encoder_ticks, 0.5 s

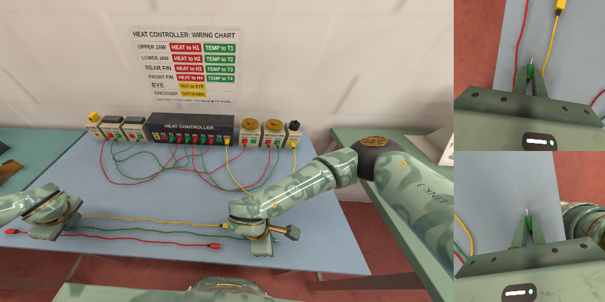R joints 83 13 -115 122 -148 120 -15, 264 -117 15, 1 -42 -91, -100 0 -1, 13. L joints 91 95 -123 124 -162 89 -71, 268 524 15, 2 43 -90, 100 -1 1, 12. Torso joints 350. Base. Camera 140 4 536, 68 4 -73, 6 -100 0
2991,2196,735,3436,369,3411,1873,13,3078,3127,647,3463,206,3057,1237,12,350,0,0,2048

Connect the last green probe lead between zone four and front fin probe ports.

3057,2199,767,3489,416,3439,1846,0,3094,3185,751,3535,207,3172,1096,0,350,0,0,2048
